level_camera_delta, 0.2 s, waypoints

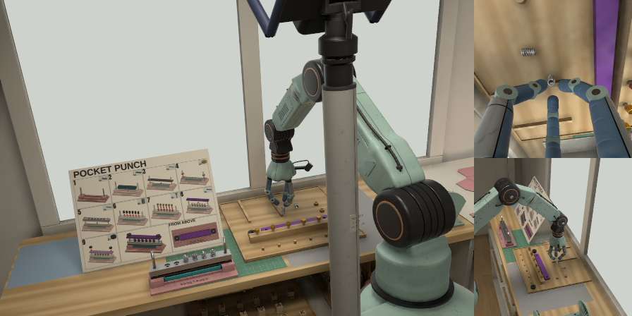R 96 730 1360, 0 100 1, -48 1 -88, 20, tips 0 -18 146, 15 9 146, -16 9 146. Base. Camera 787, -3 38 92, 100 7 0

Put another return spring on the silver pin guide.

R501515502499500501501t500500500i500500500m500500500 B500500500
